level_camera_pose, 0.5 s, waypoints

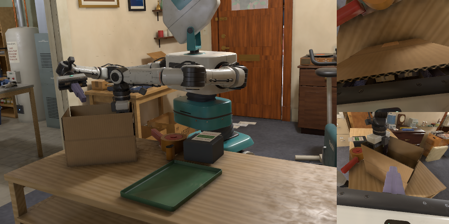R -384 307 1566, 48 42 -77, -85 0 -53, 0. L -194 456 1419, 0 100 0, 8 0 -100, 110. Base. Camera 517, -1 24 97, 100 6 0
R404577642548542423415500447000 L451614605500600500508500400110 B500500500

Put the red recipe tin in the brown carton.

L452620605500600500508500400124
